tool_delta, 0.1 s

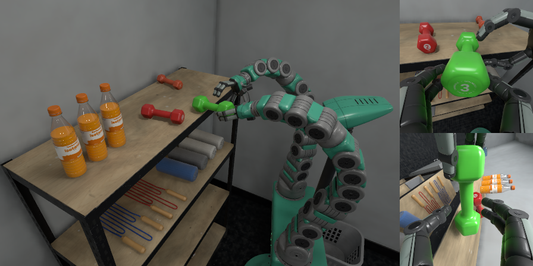R 89 500 992, -70 36 -61, -35 -92 -15, 55, tips 0 -37 145, 12 36 146, -12 36 146. L 108 512 909, -65 44 62, 70 1 72, 61, tips 0 39 145, 12 -44 147, -12 -34 147. Camera 2061, 0 56 83, 100 0 0

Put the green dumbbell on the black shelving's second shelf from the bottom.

R501501526503499501493t500505500i500495500m500495500 L502500497500500500485t500469491i500526496m500525494
